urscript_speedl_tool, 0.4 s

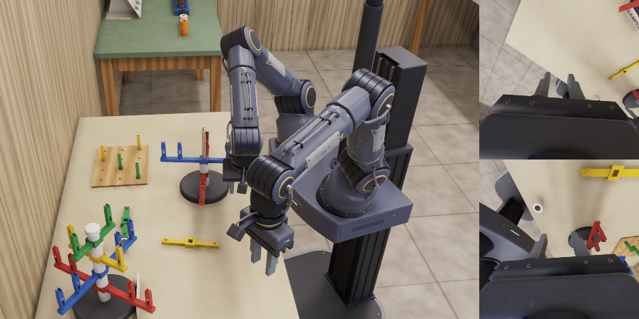R 37 912 1121, 0 94 34, -100 0 -2, 48. L 74 800 743, 0 100 0, -65 0 76, 34. Base. Camera 1071, 2 59 81, 100 -3 0

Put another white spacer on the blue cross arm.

speedl(in_tool([0.052, -0.136, 0.159, 0.32, -0.30, 0.73]), a=5) # right
rq_move(144) # right
speedl(in_tool([0.000, 0.000, 0.000, 0.00, 0.00, 0.00]), a=5) # left
rq_move(176) # left
set_base([0.000, 0.000, 0.000])
